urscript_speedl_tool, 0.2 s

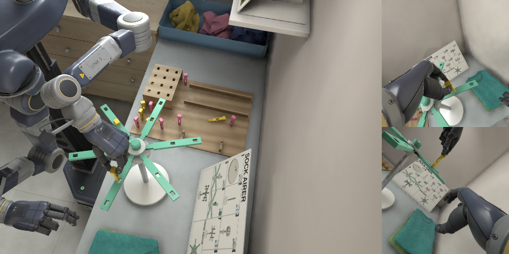R -331 844 188, 56 81 -17, 82 -57 0, 70, tips 15 4 125, 24 89 126, 6 89 125, -10 40 66, -21 39 60. L -180 716 297, -3 97 -26, -94 5 32, 4, tips 16 -33 124, 16 -59 126, 7 -45 64, -10 -43 57, -22 -41 52. Base. Camera 1893, 3 86 51, 100 -3 0

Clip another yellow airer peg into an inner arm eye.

speedl(in_tool([0.000, 0.000, 0.000, 0.00, 0.00, 0.00]), a=5) # right
rq_move(67) # right
set_thumb([0.000, 0.000, 0.000]) # right
set_index([0.000, 0.000, 0.000]) # right
set_middle([0.000, 0.000, 0.000]) # right
set_ring([0.000, 0.000, 0.000]) # right
set_little([0.000, 0.000, 0.000]) # right
speedl(in_tool([-0.003, 0.000, 0.013, 0.00, 0.00, 0.00]), a=5) # left
rq_move(255) # left
set_thumb([0.000, 0.000, 0.000]) # left
set_index([0.000, 0.000, 0.000]) # left
set_middle([0.000, 0.000, 0.000]) # left
set_ring([0.000, 0.000, 0.000]) # left
set_little([0.000, 0.000, 0.000]) # left
set_base([0.000, 0.000, 0.00])
